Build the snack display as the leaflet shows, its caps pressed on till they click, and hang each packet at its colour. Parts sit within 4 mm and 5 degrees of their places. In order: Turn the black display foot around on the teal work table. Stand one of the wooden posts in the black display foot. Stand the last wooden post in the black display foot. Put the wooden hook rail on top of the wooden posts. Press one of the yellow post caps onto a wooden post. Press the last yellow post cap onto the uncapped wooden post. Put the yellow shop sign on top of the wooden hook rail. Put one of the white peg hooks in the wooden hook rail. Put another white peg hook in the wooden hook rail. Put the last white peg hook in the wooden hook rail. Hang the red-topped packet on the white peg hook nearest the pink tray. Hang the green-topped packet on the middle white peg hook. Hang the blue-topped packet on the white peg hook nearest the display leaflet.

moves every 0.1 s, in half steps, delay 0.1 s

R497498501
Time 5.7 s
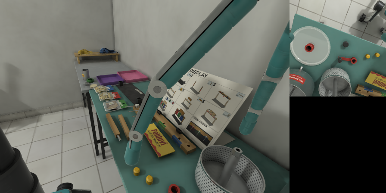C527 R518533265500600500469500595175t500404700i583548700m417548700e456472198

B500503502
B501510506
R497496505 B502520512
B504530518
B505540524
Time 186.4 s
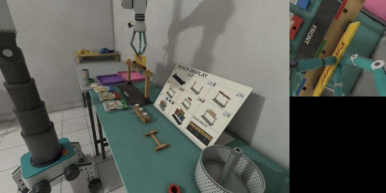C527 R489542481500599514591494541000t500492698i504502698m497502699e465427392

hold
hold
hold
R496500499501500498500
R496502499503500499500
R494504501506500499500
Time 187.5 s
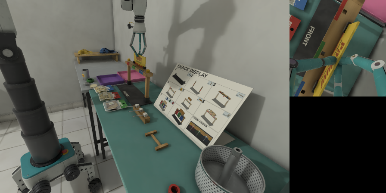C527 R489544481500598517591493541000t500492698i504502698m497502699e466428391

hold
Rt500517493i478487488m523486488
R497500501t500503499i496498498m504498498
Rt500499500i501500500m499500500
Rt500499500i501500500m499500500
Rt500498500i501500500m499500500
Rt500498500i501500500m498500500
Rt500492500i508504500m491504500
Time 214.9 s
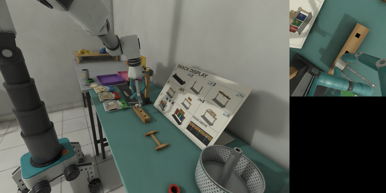C527 R495588408519598510413521456043t500553655i513507700m487507700e453480322

R448400588
R447404592500502500500
R446406594
R448410598
R450414602
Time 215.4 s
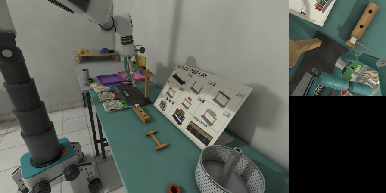C527 R485567426519598510413521456043t500553655i513507700m487507700e457482330

R456420608
R465428616
R479440624
R492454630500502500500
R507470625e518506623
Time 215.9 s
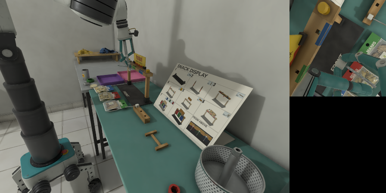C527 R477551450519598510412521456043t500553655i513507700m487507700e464488352

R518488613e510504610
R525498592
R523506569
R519506544
R509502523
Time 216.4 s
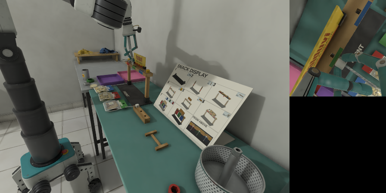C527 R481548473518598509412520457043t500553655i513507700m487507700e466489376

hold
hold
hold
hold
R499498502
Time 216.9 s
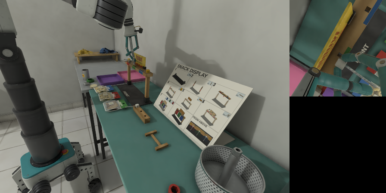C527 R483549476519598509412521457043t500553655i513507700m487507700e466490378

R503500502
R507502504
R508504506
R507504504
R505506503
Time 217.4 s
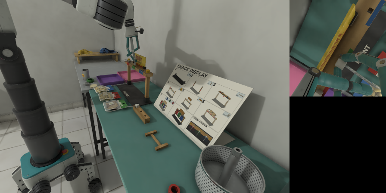C527 R484549476519598509412521457043t500553655i513507700m487507700e466490379

R501508503499498497500
R499510502
R497510501
R497512501500500500500
R497512501
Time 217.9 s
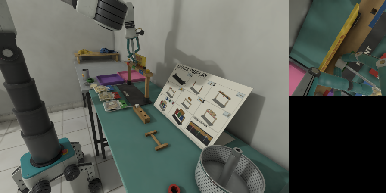C527 R485552477520598509413522457043t500553655i513507700m487507700e466491379

R497512501
R497512498
R497512498
R497512498
R499510502
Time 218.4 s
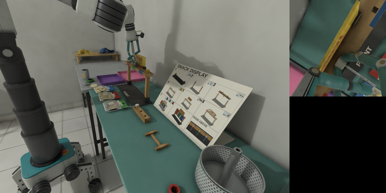C527 R485555477519598509412521457043t500553655i513507700m487507700e465492379

R504504505499500502500
R507500507498500503500
R508498506
hold
R497498501
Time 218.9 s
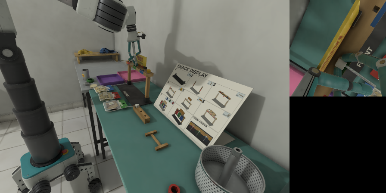C527 R487556478518598508412519456043t500553655i513507700m487507700e465492380

R492498497501500498500
R488498497502500497500
R486498495
hold
hold
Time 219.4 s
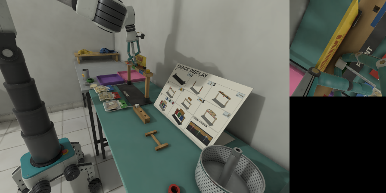C527 R485556477519598509412521457043t500553655i513507700m487507700e465492379

hold
hold
hold
hold
hold
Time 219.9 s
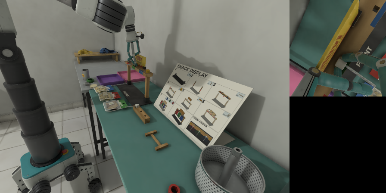C527 R485556477519598509412521457043t500553655i513507700m487507700e465492379

hold
hold
hold
hold
hold
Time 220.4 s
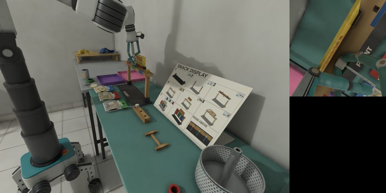C527 R485556477519598509412521457043t500553655i513507700m487507700e465492379

hold
hold
hold
hold
hold
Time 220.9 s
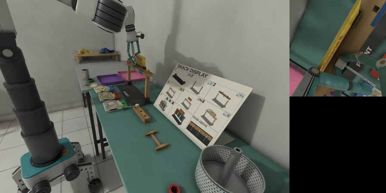C527 R485556477519598509412521457043t500553655i513507700m487507700e465492379

hold
Ri506503500m495503500
Ri505503500m496502499
Ri504503499m496502499
Ri505503500m495503500
Ri505503500m494504500
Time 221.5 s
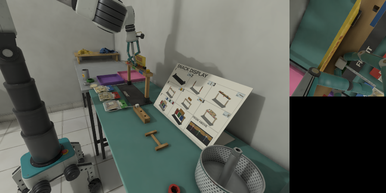C527 R485556477519598509412521457049t500553655i518510700m483509700e465492379

hold
Rm497502500
hold
hold
hold
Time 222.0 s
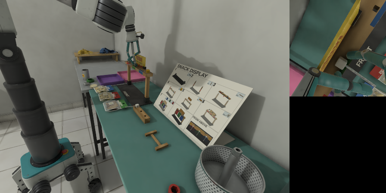C527 R485556477519598509412521457057t500553655i522513700m477513700e465492379

hold
hold
R494478498
R490456493
R487444477
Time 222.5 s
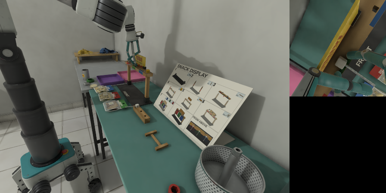C527 R485556477519598509412521457057t500553655i522513700m477513700e465492379

R487448455
R492466427499500502500
R497488401
R501518385498500503500
R501538380498500503500
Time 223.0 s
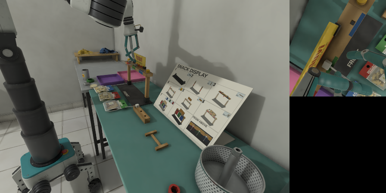C527 R484547466519598509412521457058t500553655i522513700m477513700e466488368

R504558384497498505500
R502572390
R503582396498498503500
R502586400498500503500
R502590405498500503500
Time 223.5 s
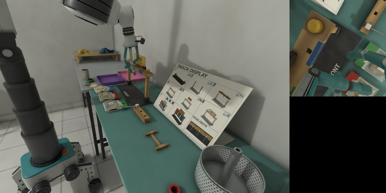C527 R485562439516598508412518456058t500553655i522513700m477513700e462487345

R502592407498500503500
R501592413
R502584422499498502500
R500570435
R500556450499500502500
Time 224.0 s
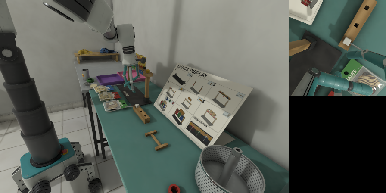C527 R485580422514599507412515455058t500553655i522513700m477513700e456486330

R497534469
R497514486
R498502496
hold
hold
R513510502500498500500
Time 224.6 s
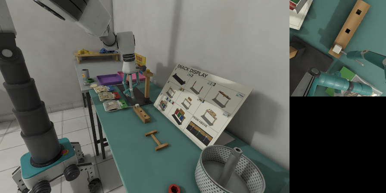C527 R486588415513599506412514455058t500553655i522513700m477513700e454485327

R528526502
R531546504500496500500
R524556504
R512554503
R506544502
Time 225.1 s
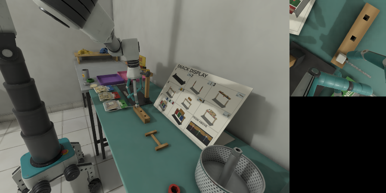C527 R491595415512599506412514454058t500553655i522513700m477513700e455489330

R502526501
R497512501
hold
hold
hold
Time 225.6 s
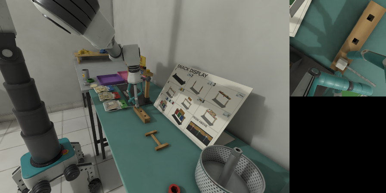C527 R492601415512599506413514453058t500553655i522513700m477513700e454492332

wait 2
Ri494496500m505497501
hold
Ri494496500m506497500
Ri493496499m507496499
Rm507496499
hold
